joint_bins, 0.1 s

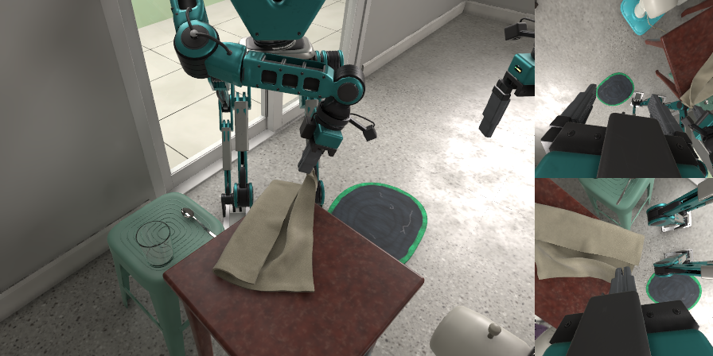R joints 60 -7 -87 69 -125 103 -13, 394 45 601, 0 -32 -95, -100 1 -1, 2. L joints 88 58 -87 80 89 -91 22, 506 384 775, 0 0 -100, 0 -100 0, 94. Torso joints 17. Camera 1019 -74 1146, -73 4 -68, 5 100 0

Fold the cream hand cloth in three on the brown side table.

128 129 129 128 128 128 129 1 128 128 128 128 128 128 128 255 128
